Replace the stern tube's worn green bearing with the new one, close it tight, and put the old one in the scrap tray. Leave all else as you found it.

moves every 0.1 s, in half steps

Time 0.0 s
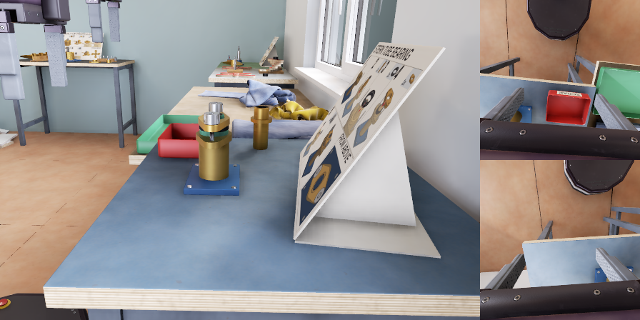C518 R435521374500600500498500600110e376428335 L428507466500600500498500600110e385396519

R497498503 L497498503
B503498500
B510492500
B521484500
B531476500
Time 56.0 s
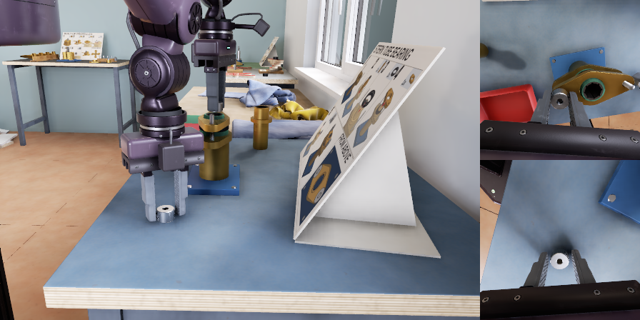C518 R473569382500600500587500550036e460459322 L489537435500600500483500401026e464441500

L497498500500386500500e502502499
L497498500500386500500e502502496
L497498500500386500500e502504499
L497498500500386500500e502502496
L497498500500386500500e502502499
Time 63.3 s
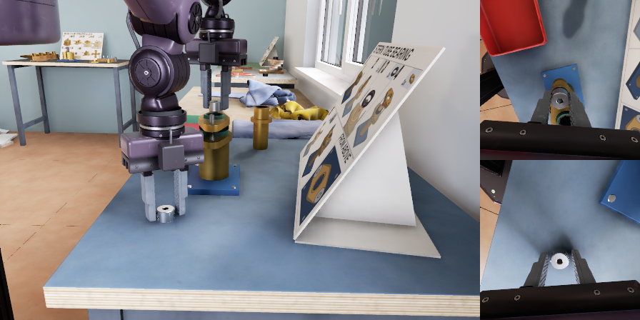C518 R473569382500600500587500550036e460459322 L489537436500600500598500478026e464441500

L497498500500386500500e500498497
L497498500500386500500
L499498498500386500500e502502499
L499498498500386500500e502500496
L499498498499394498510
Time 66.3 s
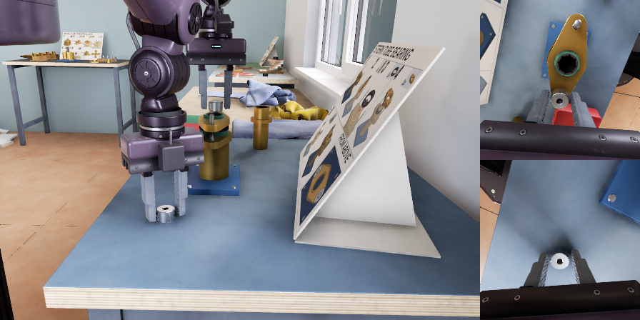C518 R473569382500600500587500550036e460459322 L489537435500600500400500499034e459425491

L498500501500612500500e503504497
L498498501500614500500
L498498501500606500500
L498498501500566500500
L497498500500522500500
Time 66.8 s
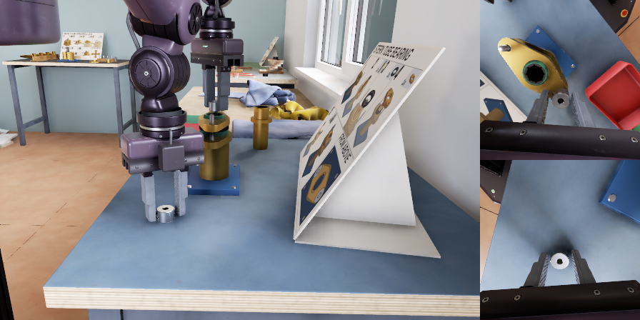C518 R473569382500600500587500550036e460459322 L489537435500600500439500579034e458422489

hold
L498500501
L497500503500500500466
hold
hold
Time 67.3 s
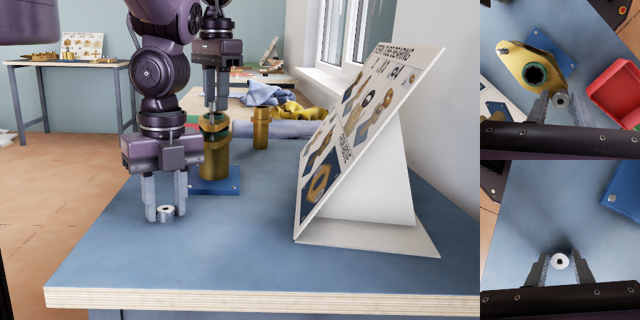C518 R473569382500600500587500550036e460459322 L489537435500600500441500580034e458422489

L498498501
hold
hold
L500498500499492498500
L500498500499452498500
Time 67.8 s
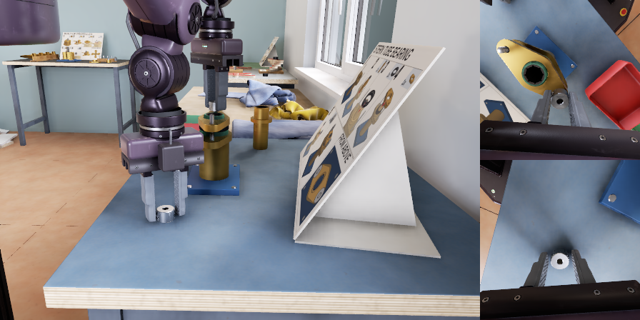C518 R473569382500600500587500550036e460459322 L489537435500600500435500576026e458422489

L500498500500408500500
L498498501499388498500
L498498501499384498500
L498498501500386500500
L498498501500386500500
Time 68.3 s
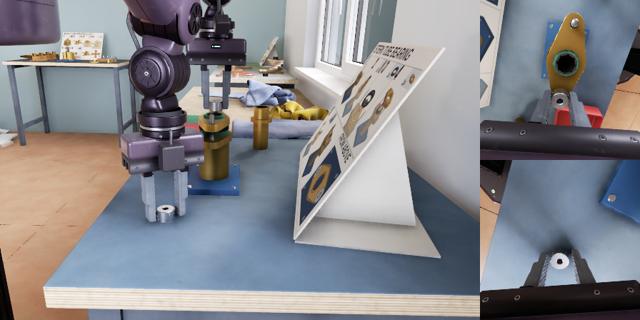C518 R473569382500600500587500550036e460459322 L489537435500600500402500481026e461430495

L498498501500386500500
L497498500500386500500e509526511
L497498500500386500500
L497498500500386500500
L497498500500386500500
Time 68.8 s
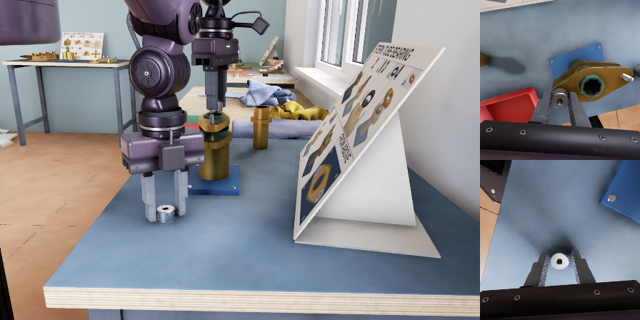C518 R473569382500600500587500550036e460459322 L489537435500600500472500404026e464438499

L497498500500386500500e507524505
L497498500500386500500
L497498500500386500500e502504499
L497498500500386500500
L497498500500386500500e502502496
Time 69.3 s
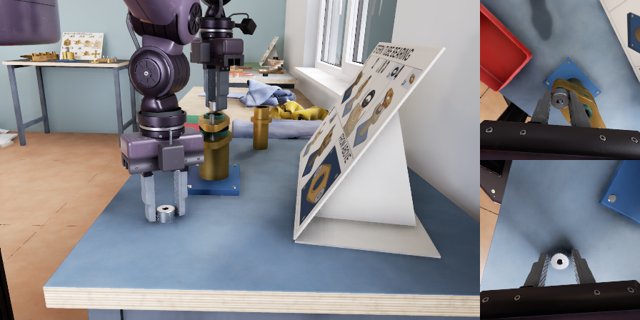C518 R473569382500600500587500550036e460459322 L489537436500600500564500423026e465442501

L497498500500386500500e500496497
L496498498500386500500e502502499
L496498498500386500500e502502496
L499498498500386500500e502504499
L499498498500386500500e500496497
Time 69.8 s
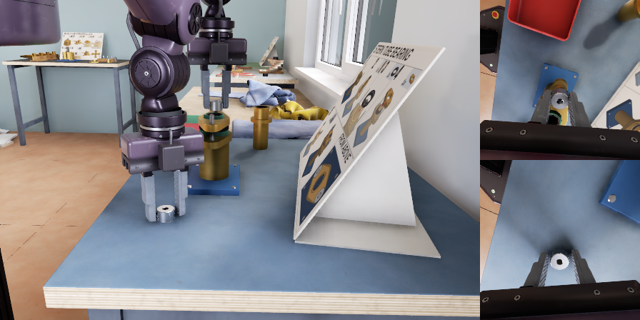C518 R473569382500600500587500550036e460459322 L489537436500600500595500532026e465442500

L499498498499386498500e500498500
L499498498499386498500e500498497
L499498498500394500510e502502499
L499498498500434500508
hold
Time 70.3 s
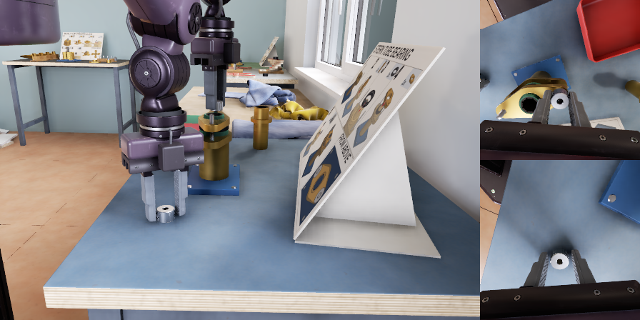C518 R473569382500600500587500550036e460459322 L489537436500600500540500591026e465442500

L499498498499498498500
hold
hold
hold
hold
L498500501500508500500
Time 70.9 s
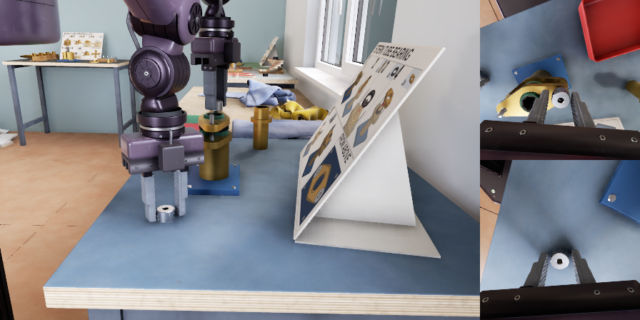C518 R473569382500600500587500550036e460459322 L489536435500600500539500592034e465442500

L497500503500548500500e498488494
L497500503500592500500
L498498501500612500500e495474488
L498498501500614500500
L498498501500614500500
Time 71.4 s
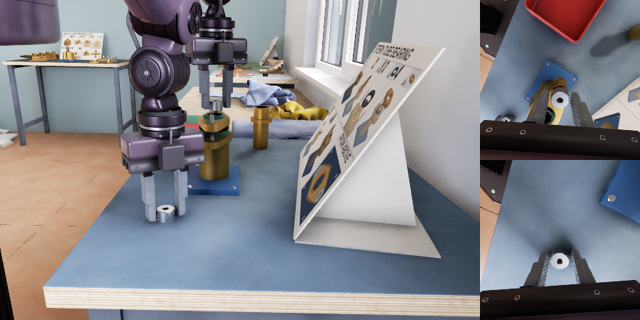C518 R473569382500600500587500550036e460459322 L489537435500600500593500536034e463436498

L496498501500614500500e493472485
L497498500499614498500
L498498501499612498500
L497498503500614500500e492472478
L498500501502614499500
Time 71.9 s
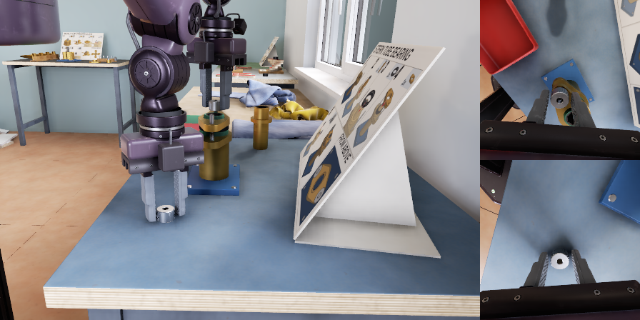C518 R473569382500600500587500550036e460459322 L489537435500600500575500434034e461429494

L498498501500614500500
L498498501500614500500
L498498501499614498500e497490490
L497500500499614498500e503504500
L497500503500612500500e502504499
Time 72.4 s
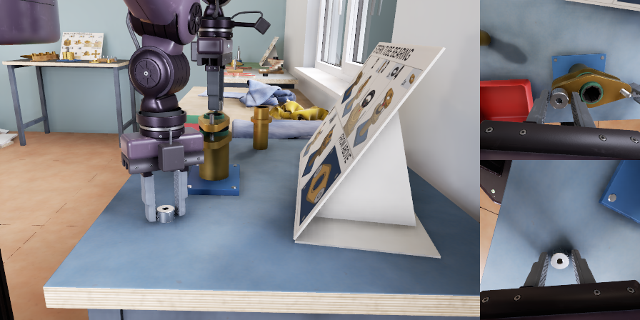C518 R473569382500600500587500550036e460459322 L489537435500600500476500403034e459425491

L497498503500614500500e500502497
L498498501500616500500e502502499
L498498501500614500500e502502496
L498500501500614500500e503504497
L498498501499614498500e500500497
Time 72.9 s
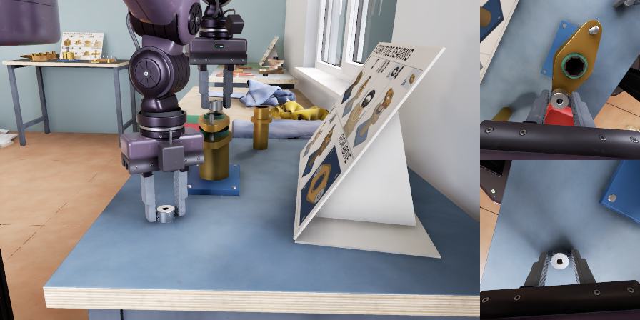C518 R473569382500600500587500550036e460459322 L489537435500600500403500477034e459424491

L498498501499614498500e502502499
L497498503500614500500e502502496
L497500503500614500500e502502496
L498500501500606500466
L497498500500564500500
